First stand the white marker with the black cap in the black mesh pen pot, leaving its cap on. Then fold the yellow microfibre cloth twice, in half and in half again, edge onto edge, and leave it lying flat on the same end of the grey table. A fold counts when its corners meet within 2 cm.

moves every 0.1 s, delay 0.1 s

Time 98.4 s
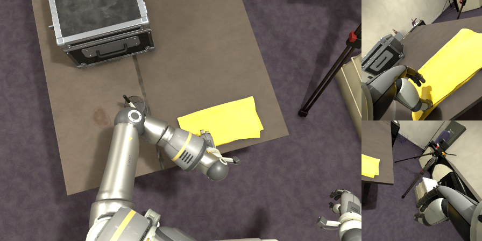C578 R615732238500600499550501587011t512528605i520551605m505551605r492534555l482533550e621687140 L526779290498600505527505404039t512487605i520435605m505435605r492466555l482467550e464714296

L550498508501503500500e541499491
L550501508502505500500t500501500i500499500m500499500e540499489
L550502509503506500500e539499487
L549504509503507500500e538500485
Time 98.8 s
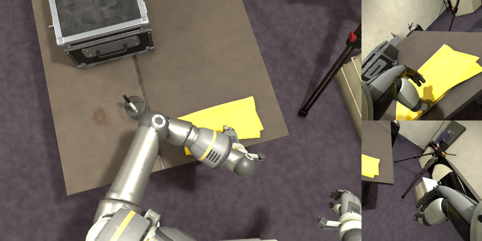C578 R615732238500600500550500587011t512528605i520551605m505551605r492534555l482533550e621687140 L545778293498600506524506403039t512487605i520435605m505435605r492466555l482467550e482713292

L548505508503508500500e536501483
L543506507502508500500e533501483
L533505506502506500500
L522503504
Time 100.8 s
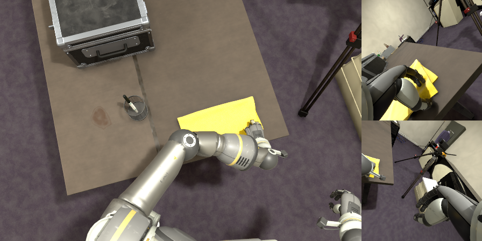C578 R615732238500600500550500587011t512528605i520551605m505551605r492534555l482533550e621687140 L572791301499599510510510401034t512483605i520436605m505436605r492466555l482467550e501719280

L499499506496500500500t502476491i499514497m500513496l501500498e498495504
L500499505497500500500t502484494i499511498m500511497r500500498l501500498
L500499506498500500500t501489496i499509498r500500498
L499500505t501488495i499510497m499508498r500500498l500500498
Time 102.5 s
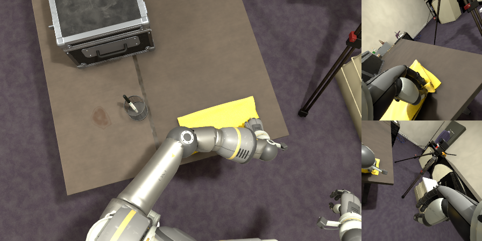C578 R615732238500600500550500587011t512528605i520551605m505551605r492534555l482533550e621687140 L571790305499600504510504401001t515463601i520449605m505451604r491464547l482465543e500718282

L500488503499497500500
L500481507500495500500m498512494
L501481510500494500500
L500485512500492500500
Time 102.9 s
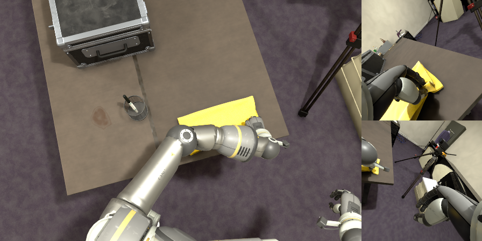C578 R615732238500600500550500587011t512528605i520551605m505551605r492534555l482533550e621687140 L572786306499600503514504401000t515463602i519449605m506451605r492464547l482465543e500716283

L500488514500491500500
L500491515500492500500
L501492514500493500500
L500495510500494500500
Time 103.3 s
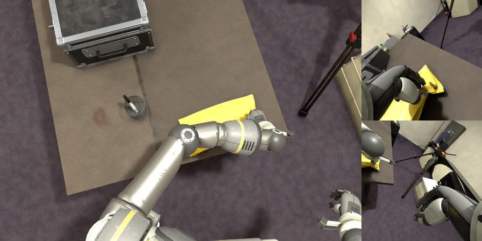C578 R615732238500600500550500587011t512528605i520551605m505551605r492534555l482533550e621687140 L572781312499600503525503403001t514463602i519449605m505451605r492464547l482465543e502714283

L500497505
hold
hold
hold
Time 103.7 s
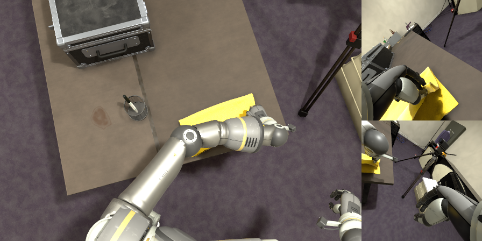C578 R615732238500600500550501587011t512528605i520551605m505551605r492534555l482533550e621687140 L572779315499600503530503405000t514463602i519449605m505451605r492464547l482465543e503713282

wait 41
L491494505500498500500e493493507
L483488511500497500500
L478484515500496500500
L477486513500496500500
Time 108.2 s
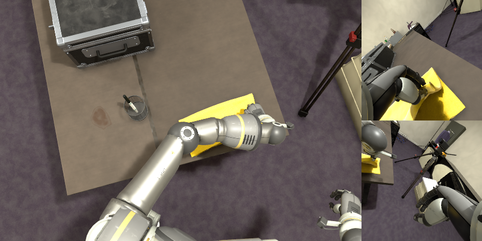C578 R615732238500600500550500587011t512528605i520551605m505551605r492534555l482533550e621687140 L568776317499600503532504405000t514463602i519449605m505451605r492464547l482465543e500711285

L477485514500496500500
L477486515500497500500
L477489516500496500500e481491511
L476494518500496501500e482492510
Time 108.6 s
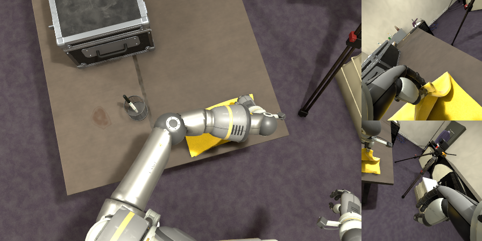C578 R615732238500600500550501587011t512528605i520551605m505551605r492534555l482533550e621687140 L560771322499600503537504407000t514463602i519449605m505451605r492464547l482465543e491708291

L476497520500496501500
L477502520500496500500
L481506518500496500500
L485511515
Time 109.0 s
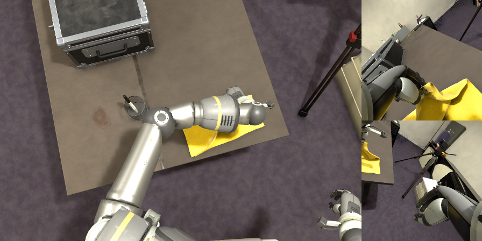C578 R615732238500600500550501587011t512528605i520551605m505551605r492534555l482533550e621687140 L548769331498600503543504410000t514463602i519449605m505451605r492464547l482465543e483706294

L491516511500499500500
L496519507500499500500
L500519504
L501516503
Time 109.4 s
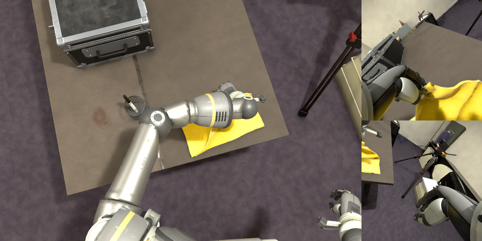C578 R615732238500600500550500587011t512528605i520551605m505551605r492534555l482533550e621687140 L544775336498600503545504411000t514463602i519449605m505451605r492464547l482465543e482709294

L500510502
hold
hold
hold
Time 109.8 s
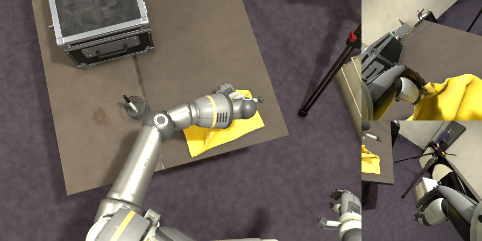C578 R615732238500600500550500587011t512528605i520551605m505551605r492534555l482533550e621687140 L544780337498600503546504411000t514463602i519449605m505451605r492464547l482465543e483712292

hold
L502500498
L509497492500501500500e507496499
L517495485e512495497
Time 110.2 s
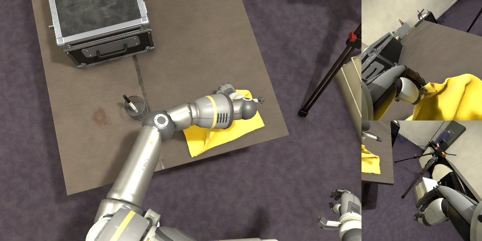C578 R615732238500600500550501587011t512528605i520551605m505551605r492534555l482533550e621687140 L545780336498600503545504411001t514463602i519449605m505451605r492464547l482465543e483712292

L523494481500502500500
L524496479500502500500
L525498480500502500500
L526501481500503500500
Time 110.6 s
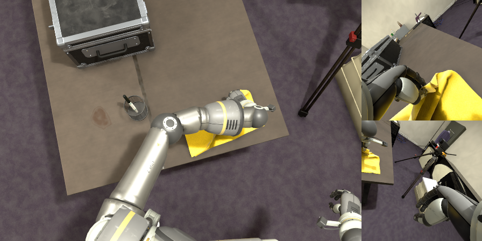C578 R615732238500600499550501587011t512528605i520551605m505551605r492534555l482533550e621687140 L554777328498600503543504410001t514463602i519449605m505451605r492464547l482465543e489711290

R500500500 L527505482500504500500
L527507483500504500500
L524509485500503500500e524503484
L521511487500502500500
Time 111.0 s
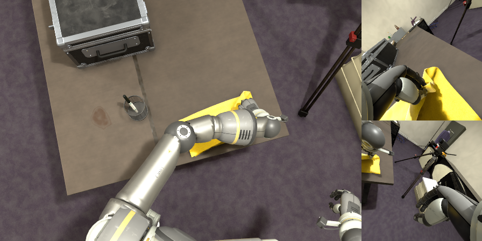C578 R615732238500600500550501587011t512528605i520551605m505551605r492534555l482533550e621687140 L566780321498600503538504408001t514463602i519449605m505451605r492464547l482465543e499713285

L518512489500502500500
L514512491500502500500e513513484
L508507495
hold
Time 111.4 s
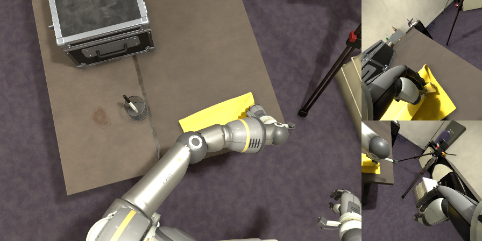C578 R615732238500600499550501587011t512528605i520551605m505551605r492534555l482533550e621687140 L572785316498600503535503407000t514463602i519449605m505451605r492464547l482465543e507716278

hold
hold
L503505495
L506511491
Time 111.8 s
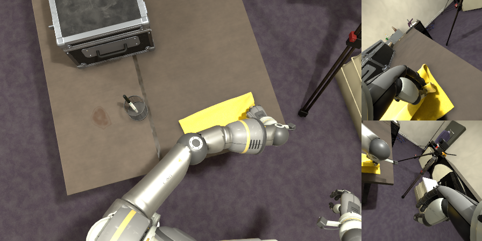C578 R615732238500600500550500587011t512528605i520551605m505551605r492534555l482533550e621687140 L573785316498600503535504407000t514463602i519449605m505451605r492464547l482465543e507717277

L506513492
L503511496
L501506497t501486494i499512496m500509496r500500501l500500501
L501502496t500499500i500505499m500503499r500501503l500501502
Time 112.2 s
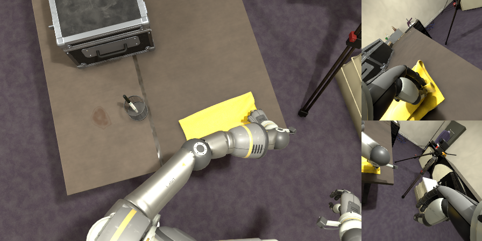C578 R615732238500600499550501587011t512528605i520551605m505551605r492534555l482533550e621687140 L575789313498600503535504407000t514463602i519449605m505451605r492464547l482465543e510719273

L502501495t499512503i501497500m500495501r500503506l501502506
L502501495t498509502i500500499m500498500r500502507l500501504
L502501495501500500500t498513502i500496500m500495500
L502500495t499505501i500499500m500499500l500500501
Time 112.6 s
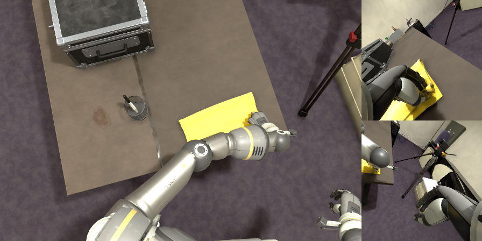C578 R615732238500600500550500587011t512528605i520551605m505551605r492534555l482533550e621687140 L575790311498600503536504407011t513472604i520448605m505448605r492466553l482467548e511720272

L502500494501500500500t500505500i500496500m500497500l501501502
L502500494501500501500t500505500i500494500m500495500r500500501
L501501496t500508500i500491500m500491500
L501499499t500509500i500490500m500490500
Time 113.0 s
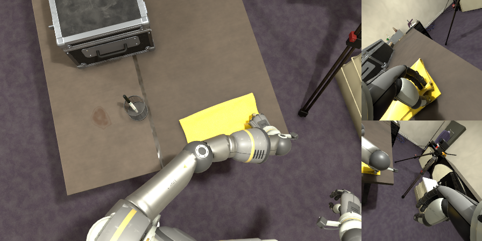C578 R615732238500600500550501587011t512528605i520551605m505551605r492534555l482533550e621687140 L576790309498600505535506407023t512479605i520443605m505443605r492466555l482468549e511720271

L500490500
L500480500
L500476501i500499500
L500479501
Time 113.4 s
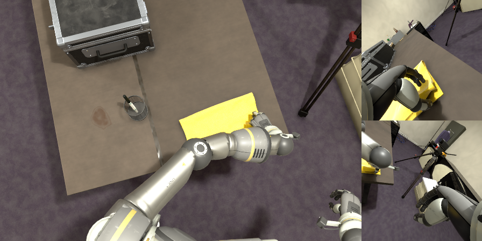C578 R615732238500600500550500587011t512528605i520551605m505551605r492534555l482533550e621687140 L576785309498600505535506407039t512486605i520434605m505434605r492466556l482468550e511719273

L500488500
hold
L500499500
hold
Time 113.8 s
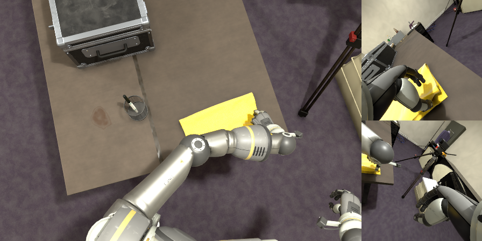C578 R615732238500600500550501587011t512528605i520551605m505551605r492534555l482533550e621687140 L576780309497600505535506407040t512487605i520434605m505434605r492466556l482468550e509716275

L500499501500501500500
L500499502500505500500
L499498504500511500500i500501500m500501500
L497497507499515500500
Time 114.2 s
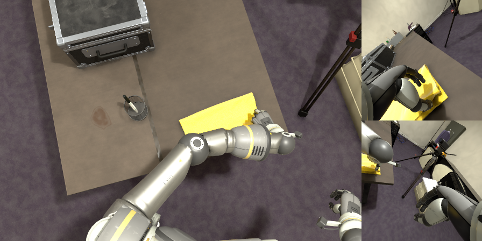C578 R615732238500600500550501587011t512528605i520551605m505551605r492534555l482533550e621687140 L576780309498600505531506405040t512487605i520434605m505434605r492466556l482468550e508716276

L497496508499518500500t500499500
L497496508499519500500
L497496507499519500500
L497496508499519500500i500501500m500501500
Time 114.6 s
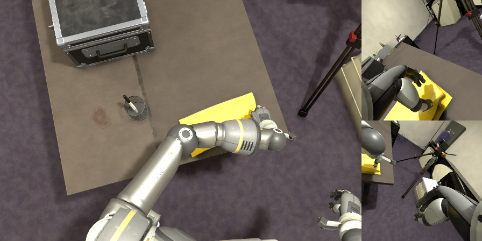C578 R615732238500600500550500587011t512528605i520551605m505551605r492534555l482533550e621687140 L575778313499600504505504400038t512486605i520435605m505435605r492466556l482468550e500715283

L497496508499519500500t500499500
L497496508499519500500t500495500i500502500m500502500r500500499e482491512
L497496508499519500500t500499500m500501500r500500499e483491511
L498495509499519500500i500501500r500501500e483492510
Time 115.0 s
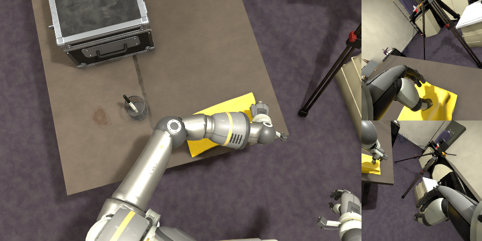C578 R615732238500600500550500587011t512528605i520551605m505551605r492534555l482533550e621687140 L574776316500600504477503403035t512484605i520436605m505437605r492466555l482468550e492712288

L497497508499519500500t500501500r500500501e484494510
L497496508499519500500
L497495508499519500500t500499500i500501500
L498495509500519500500m500501500
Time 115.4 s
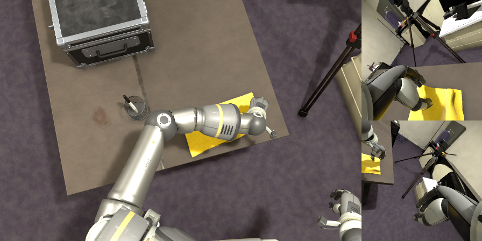C578 R615732238500600500550501587011t512528605i520551605m505551605r492534555l482533550e621687140 L573774319500600502450502413035t512484605i520437605m505437605r492466556l482468550e485709293

L498496508499519500500
L497496508499519500500
L497496508499519500500t500499500i500501500m500501500
L497496508499519500500e493491504
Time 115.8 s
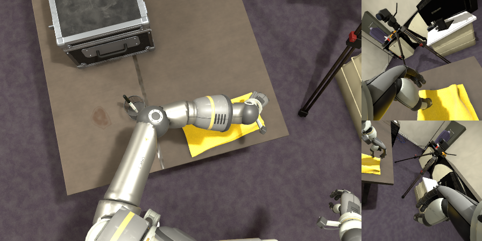C578 R615732238500600500550500587011t512528605i520551605m505551605r492534555l482533550e621687140 L572773323501600501428501430033t512484605i520438605m505438605r492466556l482468550e480707295

L497496508499519501500t500499500i500501500m500501500
L497496508499518501500
L497496508499518500500
L498496507500515500500
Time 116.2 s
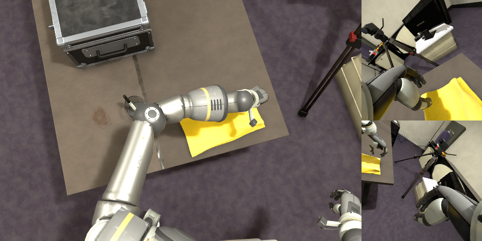C578 R615732238500600500550500587011t512528605i520551605m505551605r492534555l482533550e621687140 L570771326500600500412500452031t512483605i520439605m505439605r492466556l482468550e477704296

L499498505500511500500
L500499502500506500500
hold
hold
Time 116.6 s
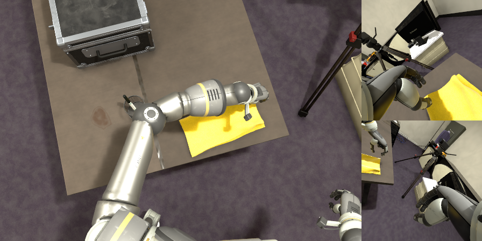C578 R615732238500600500550501587011t512528605i520551605m505551605r492534555l482533550e621687140 L570770328500600500406500465031t512483605i520439605m505439605r492466556l482468550e477704296

hold
L500512496
L501524491
L501534487e506515495
L502535488e507515494
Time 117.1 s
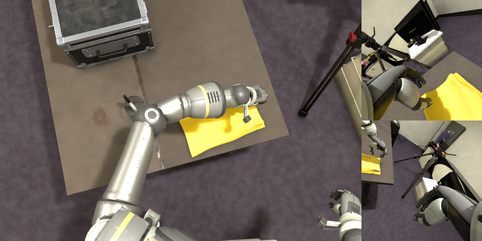C578 R615732238500600500550500587011t512528605i520551605m505551605r492534555l482533550e621687140 L570775326500600500406500465031t512483605i520439605m505439605r492466556l482468550e478707295

L501531490e507515494
L501523494
L500517498
L500513499t500498500i500502500m500502500
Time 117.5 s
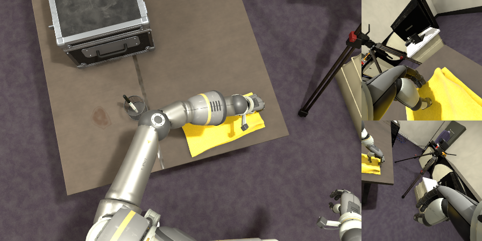C578 R615732238500600500550501587011t512528605i520551605m505551605r492534555l482533550e621687140 L571788322500600500407500465031t512483605i520439605m505439605r492466556l482468550e480713293

L498508499t500499500i500501500m500501500
L496504499t501488498i499506499m500505499r500500498l500499499
L495504498t502477493i499511497m500510496l500500498
L495503498t503470489i498515496m500514495r500500497
